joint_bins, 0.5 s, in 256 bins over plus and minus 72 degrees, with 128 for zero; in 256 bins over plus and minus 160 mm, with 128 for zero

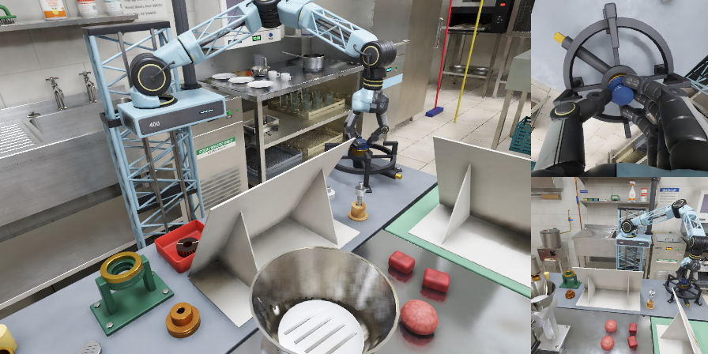R joints -75 65 -64 82 57 74 145, 638 493 123, -5 -5 -100, -76 -65 7, 35, tips 0 -24 174, 30 14 175, 0 35 179, -30 13 175. Torso joints 580. Camera 1333 -410 587, -72 50 -48, 59 80 -5

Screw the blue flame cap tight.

128 125 131 129 123 125 109 101 128 112 130 128 144 130 128 134 127 128 144 131 128
